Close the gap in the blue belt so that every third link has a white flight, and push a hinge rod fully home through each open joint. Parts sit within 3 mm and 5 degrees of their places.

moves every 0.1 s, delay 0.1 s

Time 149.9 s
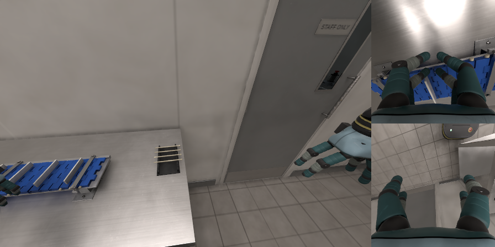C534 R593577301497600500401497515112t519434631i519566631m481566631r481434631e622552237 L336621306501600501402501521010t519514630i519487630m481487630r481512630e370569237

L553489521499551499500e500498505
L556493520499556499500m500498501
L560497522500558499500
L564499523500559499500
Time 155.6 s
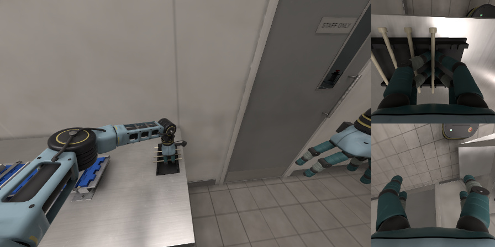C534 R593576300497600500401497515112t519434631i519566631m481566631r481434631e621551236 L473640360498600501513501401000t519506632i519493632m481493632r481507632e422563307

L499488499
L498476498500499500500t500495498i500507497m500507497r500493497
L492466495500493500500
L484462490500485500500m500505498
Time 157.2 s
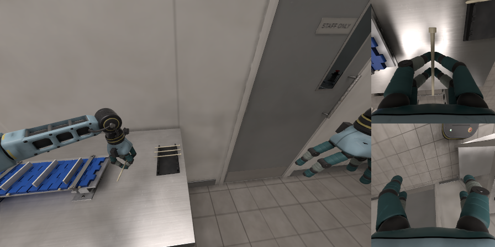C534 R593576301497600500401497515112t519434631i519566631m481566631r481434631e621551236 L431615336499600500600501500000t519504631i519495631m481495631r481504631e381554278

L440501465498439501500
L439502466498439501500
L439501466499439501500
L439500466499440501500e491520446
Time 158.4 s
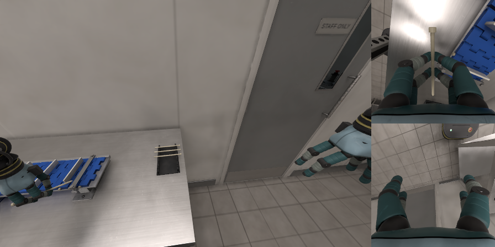C534 R593576301497600500401497515112t519434631i519566631m481566631r481434631e621551237 L369615302503600500442502582000t519504631i519495631m481495631r481504631e371572228

L449509470499445501500e506503481
L452516471499451501500e506505484
L454527473499457501500e505506487
L456535475499461501500e504506490
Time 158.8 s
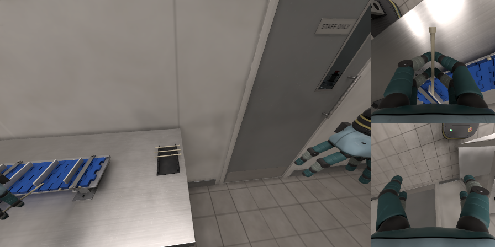C534 R593577301497600500401497515112t519434631i519566631m481566631r481434631e621552237 L352619293503600501406502533000t519504631i519495631m481495631r481504631e373573220

L462537479500466501500e503506495
L467534486500471501500e501505500
L471526494500481501500e498502508
L472518501e495500515
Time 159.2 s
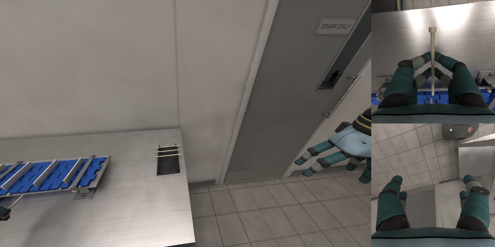C534 R593576301497600500401497515112t519434631i519566631m481566631r481434631e622551237 L341630287503600501400503498000t519504631i519495631m481495631r481504631e374574219

L474510507
L478506510
L485503508
hold
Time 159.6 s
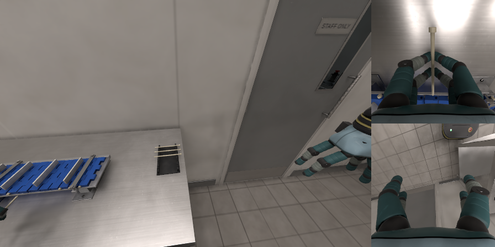C534 R594576301497600500401497515112t519434631i519566631m481566631r481434631e622551237 L331634289503600501401503490000t519504631i519495631m481495631r481504631e372574224

hold
hold
hold
hold
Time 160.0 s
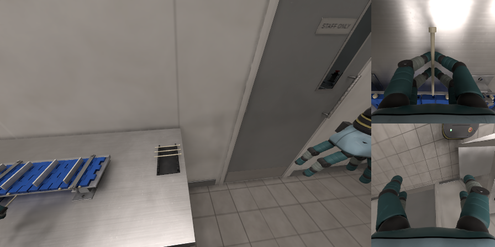C534 R593576301497600500401497515112t519434631i519566631m481566631r481434631e621551237 L330635290502600501401502490000t519504631i519495631m481495631r481504631e372573226

hold
hold
hold
L502499498
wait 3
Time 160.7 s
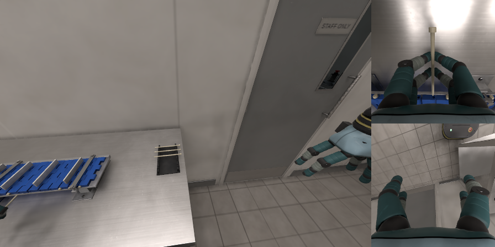C534 R594576301497600500401497515112t519434631i519566631m481566631r481434631e621551237 L330635290502600501401502490000t519504631i519495631m481495631r481504631e372573226

hold
L500500501
L499500503
L499500504
L499500504
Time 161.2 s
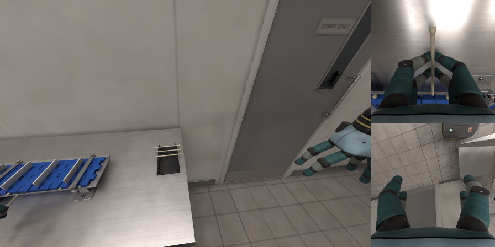C534 R593576301497600500401497515112t519434631i519566631m481566631r481434631e621551237 L330635291502600501401502490000t519504631i519495631m481495631r481504631e372573226

L499500503
L500499503
L500499503
L500499504501500501500
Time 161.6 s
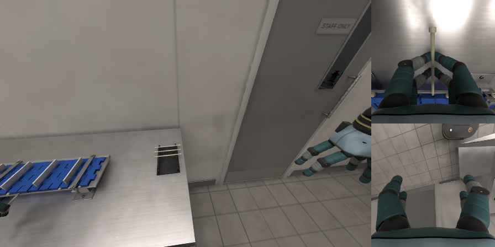C534 R594576301497600500401497515112t519434631i519566631m481566631r481434631e622551237 L330635292502600501401502490000t519504631i519495631m481495631r481504631e371573228

L499500505
L499499505
hold
L500499501
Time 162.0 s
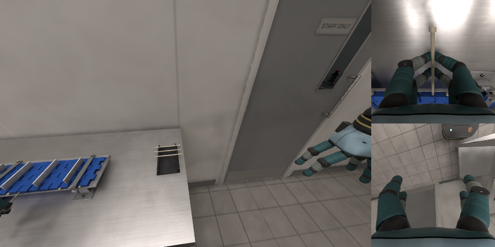C534 R594576301497600500401497515112t519434631i519566631m481566631r481434631e622551237 L329635294501600502401501490000t519504631i519495631m481495631r481504631e371572229

hold
hold
hold
L500499503
L500499506
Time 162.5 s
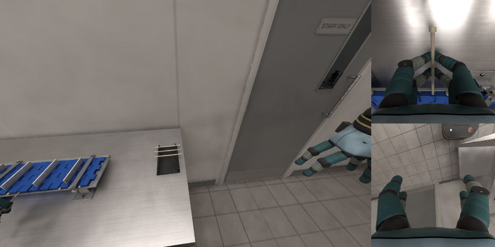C534 R594576301497600500401497515112t519434631i519566631m481566631r481434631e622551237 L329635294501600502401501490000t519504631i519495631m481495631r481504631e371572230

L500499510
L499499511
L499500512
L499500511
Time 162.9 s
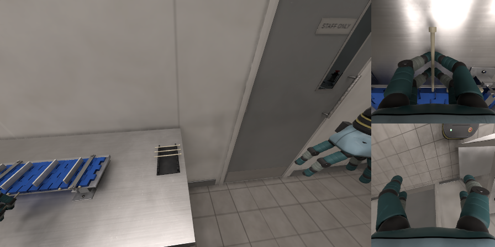C534 R593576301497600500401497515112t519434631i519566631m481566631r481434631e621551237 L329635298501600502401501490000t519504631i519495631m481495631r481504631e370571233

hold
L500499503
hold
hold
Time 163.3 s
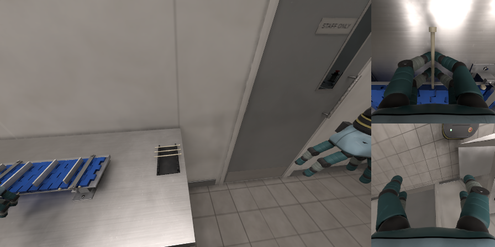C534 R593576301497600500401497515112t519434631i519566631m481566631r481434631e622551237 L329635300501600502401501490000t519504631i519495631m481495631r481504631e370570236

hold
Lt500498499i500504498m500503498r500497498
Lt500505500i500497499m500497500r500504500
Lt500512500i500489500m500489500r500512500
Lt500514500i500487500m500487500r500514500
hold
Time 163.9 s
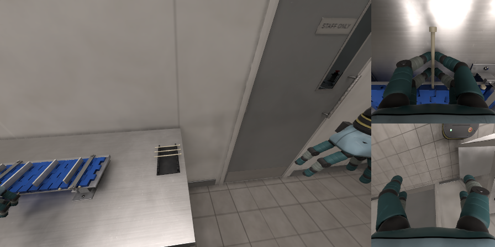C534 R594576301497600500401497515112t519434631i519566631m481566631r481434631e622551237 L329635300501600502401501490001t519509631i519491631m481492631r481508631e370570236

Lm500494500r500506500
hold
hold
L502499491
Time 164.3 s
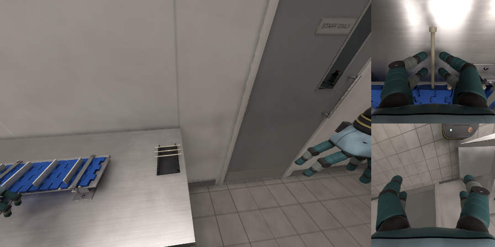C534 R593576301497600500401497515112t519434631i519566631m481566631r481434631e622551237 L329635300501600502401501490022t519519631i519481631m481481631r481519631e370570236

L504500478e503509480
L506500461e507513464
L507500448e512514453
L508499443e515511451
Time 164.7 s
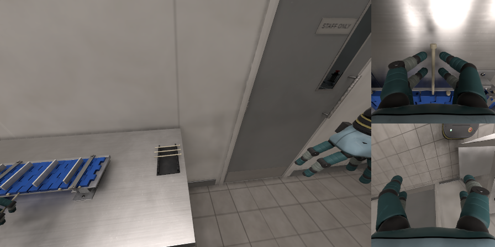C534 R593576301497600500401497515112t519434631i519566631m481566631r481434631e622551236 L329636295501600502401501490022t519519631i519481631m481481631r481519631e371572230

L510498445e516508454
L513495459
L517491479499500499500
L516489500
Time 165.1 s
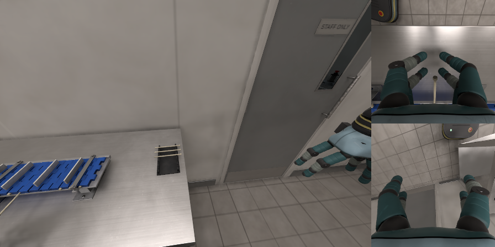C534 R594577301497600500401497515112t519434631i519566631m481566631r481434631e622551237 L333635277500600502401501490022t519519631i519481631m481481631r481519631e376576214

L510492518
L503496532e489497525
L497499541e486497536
L495499547e486495542
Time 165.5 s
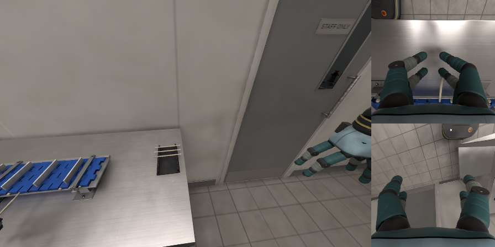C534 R593576301497600500401497515112t519434631i519566631m481566631r481434631e621551237 L336633283501600501401501490022t519519631i519481631m481481631r481519631e375575215

L494499549e487491545
L495498546e490489543
L496498541e493489540
L497497534e496490533
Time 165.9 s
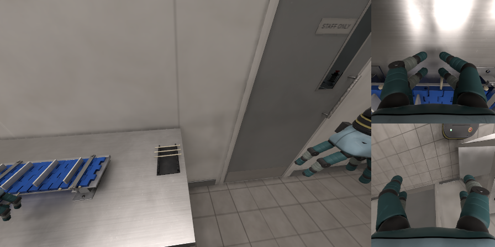C534 R594576301497600500401497515112t519434631i519566631m481566631r481434631e622551237 L334633298502600501401502490022t519519631i519481631m481481631r481519631e371572230

L497498525
L498498517
hold
hold
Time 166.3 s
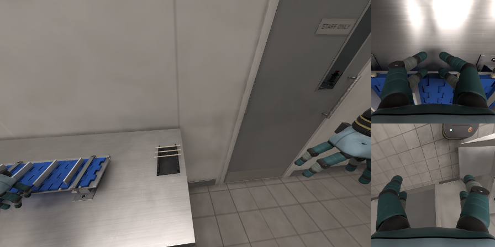C534 R593577301497600500401497515112t519434631i519566631m481566631r481434631e622552236 L333633307502600501401502490022t519519631i519481631m481481631r481519631e370570240

hold
hold
Lr500500501
hold
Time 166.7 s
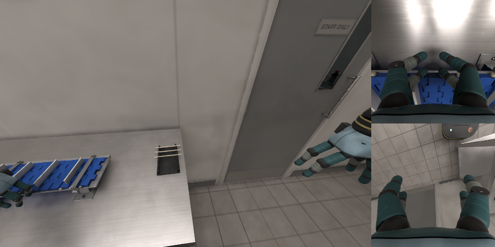C534 R594577301497600500401497515112t519434631i519566631m481566631r481434631e622552237 L333633308501600501401502489022t519519631i519481631m481481631r481519631e370569241

hold
L503493492t500496500i500504500m500504500r500495500
L506487484501502500500
L512481485500509500500t500500501i500501500m500501500r500498499
L519477492500517499500t500497499i500506498m500505498r500493497
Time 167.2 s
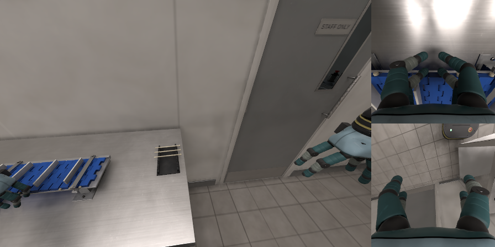C534 R594577301497600500401497515112t519434631i519566631m481566631r481434631e622552237 L333632307501600501401502490018t519517631i519483631m481482631r481517631e370570238

L530473504500526499500t500496499i500506498m500506498r500493498
L540472513500533498500t500498500i500502500m500502500r500498500e499499502
L546476518499539498500t500498499i500503499m500503499r500498499e499498508
L548482521498544499500t500501501i500497502m500498502r500504502e499497513
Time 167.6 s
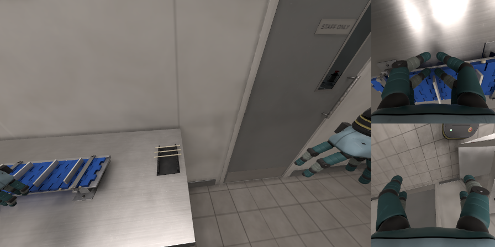C534 R594577301497600500401497515112t519434631i519566631m481566631r481434631e622552237 L342623306502600502401502515009t519514630i519488630m481488629r481511630e370570235

L549487522498549499500i500498501e498492517
L550491523498554499500e498490521
L554495525497557498500e499489526
L558496529497559498500r500501500
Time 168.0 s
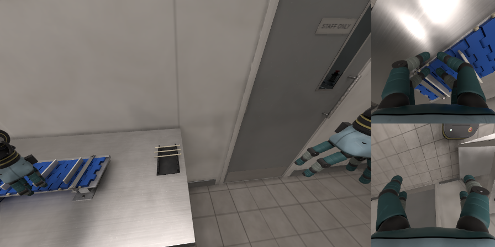C534 R593576301497600500401497515112t519434631i519566631m481566631r481434631e621551237 L358617313503600498424503564012t519514631i519486631m481486631r481514631e369568239

L561498530497559498500
L563499530498559498500
L563500530498559498500
L563500529498559498500
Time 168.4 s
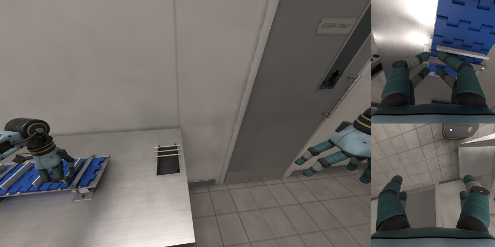C534 R593576301497600500401497515112t519434631i519566631m481566631r481434631e621551236 L378616323500600492482508598012t519515631i519486631m481486631r481514631e370563250

L562500529498559499500e515482546
L562500528498559499500e518482546
L562500528499559500500e522482547
L563500528500559501500
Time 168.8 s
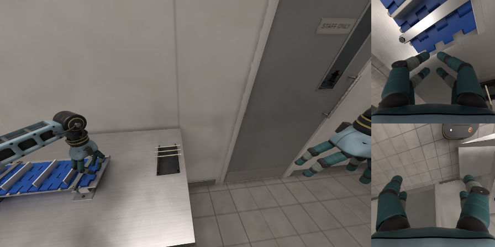C534 R593577301497600500401497515112t519434631i519566631m481566631r481434631e621551236 L399617333495599490549511587012t519515631i519486631m481486631r481515631e374558266

L563499529501559501500
L563499529501559501500
L562499527500559502500
L561499526501559502500
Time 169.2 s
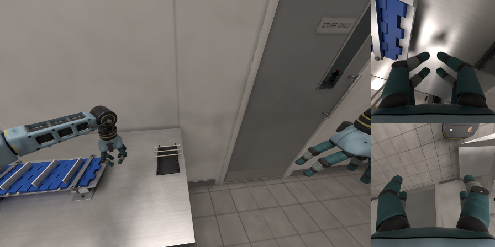C534 R593576301497600500401497515112t519434631i519566631m481566631r481434631e621551236 L419617342488599495592513536012t519515631i519486631m481486631r481515631e383553281

L561500526501559502500e538493535
L560500526501559501500e539494532
L557500525501560501500e538496528
L553501524501559501500
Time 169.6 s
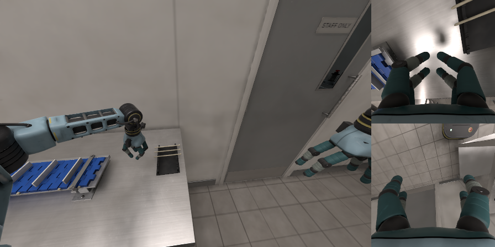C534 R593576301497600500401497515112t519434631i519566631m481566631r481434631e621551236 L439617352485599504594516469012t519515631i519486631m481486631r481515631e396550293

L550505522501554501500
L548511522501548501500
L548519522502543500500
L546526521502540500500
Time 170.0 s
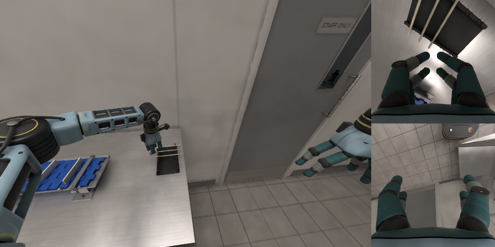C534 R593576301497600500401497515112t519434631i519566631m481566631r481434631e621551236 L456618361489599512556516419012t519515631i519486631m481486631r481515631e407551301

L538530518502533500500
L528530514502526499500
L516528508502516499500
L507526504
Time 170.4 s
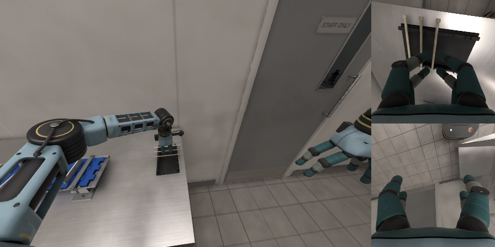C534 R593576300497600500401497515112t519434631i519566631m481566631r481434631e621551236 L470628367494598516519517403012t519515631i519486631m481486631r481515631e419556306

L502518501
hold
hold
hold
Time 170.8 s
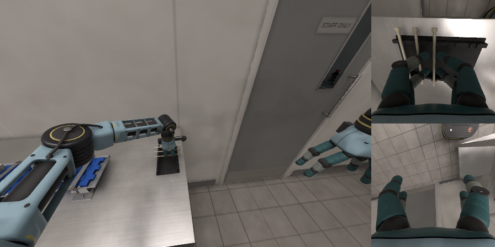C534 R593576300497600500401497515112t519434631i519566631m481566631r481434631e621551236 L472634369496598518513518402012t519515631i519486631m481486631r481515631e421560307

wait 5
L498499499
L497499499
hold
hold
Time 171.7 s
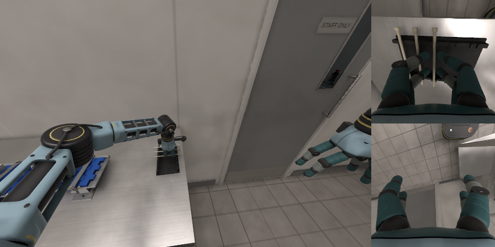C534 R593576300497600500401497515112t519434631i519566631m481566631r481434631e621551236 L472635369496598518513519403012t519515631i519486631m481486631r481515631e421560307

hold
L500505499
L501511500
L501515500
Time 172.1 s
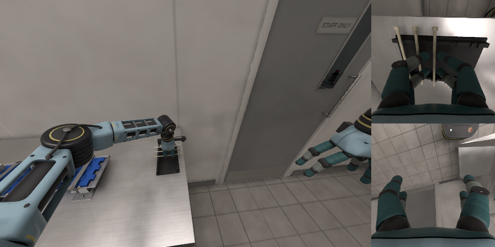C534 R593576300497600500401497515112t519434631i519566631m481566631r481434631e621551236 L472635369496598518513519403012t519515631i519486631m481486631r481515631e421560307

L500515500
L499510500
hold
hold
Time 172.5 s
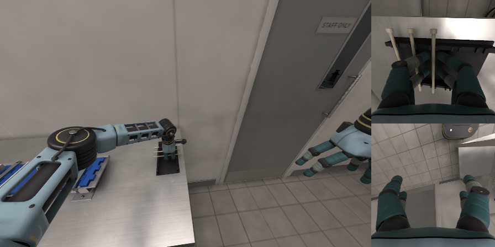C534 R593576300497600500401497515112t519434631i519566631m481566631r481434631e621551236 L472640369496598518513518403012t519515631i519486631m481486631r481515631e422563307

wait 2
Lt500494500i500504500m500506500r500495500
hold
Lt500494500i500504500m500506500r500495500
Lt500494500i500504500m500506500r500495500
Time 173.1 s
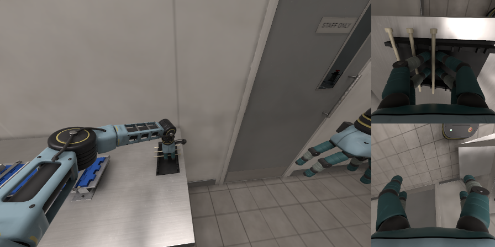C534 R593576300497600500401497515112t519434631i519566631m481566631r481434631e621551236 L472640369496598518513519403006t519510631i519488631m481489631r481512631e422563307

Li500504500m500505500r500495500
Li500504501r500495500
Li500505500
Lt500495498i500505498m500507497r500494497
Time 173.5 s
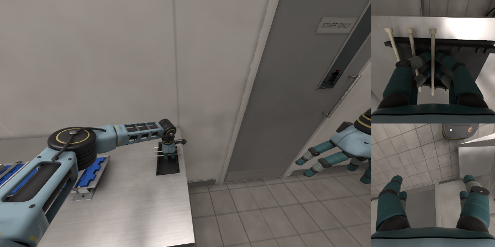C534 R593576300497600500401497515112t519434631i519566631m481566631r481434631e621551236 L472640369496598518513519403000t519506632i519492631m481494632r481508632e422563307

L499493498t500496498m500506497r500495497
L499482498r500495498
L495471496500496500500t500496498i500505497m500507497r500494497
L489465493500489500500t500495498i500506497m500507497r500494497
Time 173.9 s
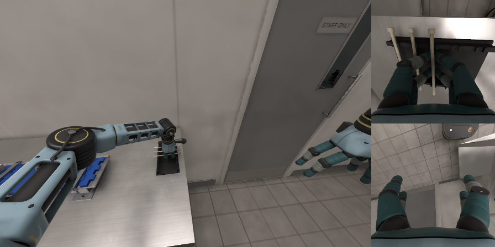C534 R593576300497600500401497515112t519434631i519566631m481566631r481434631e621551236 L472638369496598518513519403000t519505631i519492631m481495631r481506631e422562307

L480461487499480499500t500496498e481478494
L471456480499472499500r500494498e474474490
L463458475498466499500
L457466471498462499500
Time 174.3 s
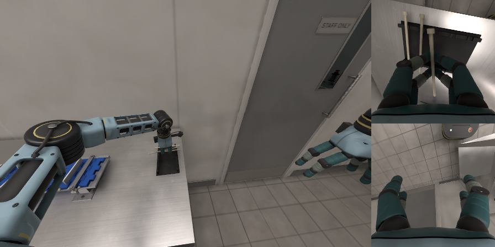C534 R593577300497600500401497515112t519434631i519566631m481566631r481434631e621551236 L467626365493598517531518407000t519504631i519493631m481496631r481505631e415555304

L455476470498457499500
L455485470498450499500
L453492470499445498500
L450496468499441498500
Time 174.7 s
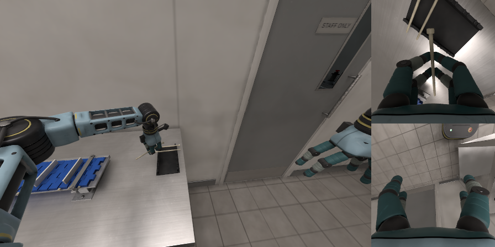C534 R593576301497600500401497515112t519434631i519566631m481566631r481434631e621551236 L453616356488599512571516431000t519504631i519493631m481496631r481505631e403550298

L446498465499440498500
L443499463499439498500e462503466
L443499462499439498500
L443499461499439497500
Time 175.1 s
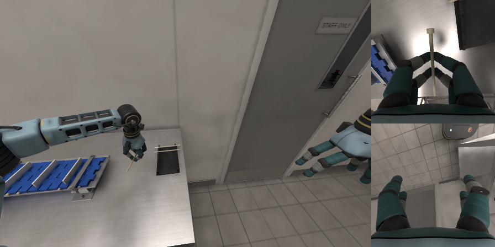C534 R593576301497600500401497515112t519434631i519566631m481566631r481434631e621551236 L436615344487599503599513492000t519504631i519493631m481496631r481505631e389551288

L444499460499439497500
L444499459498439497500
L444500459499439498500
L443501461500439499500
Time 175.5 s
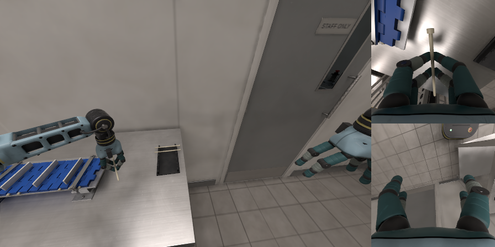C534 R593577301497600500401497515112t519434631i519566631m481566631r481434631e621552236 L418615331492600495581509558000t519504631i519493631m481496631r481505631e377555272

L443502462501439500500
L443501462501440501500e488523445
L444500461501440501500e493525445
L444500460501439501500e497525445
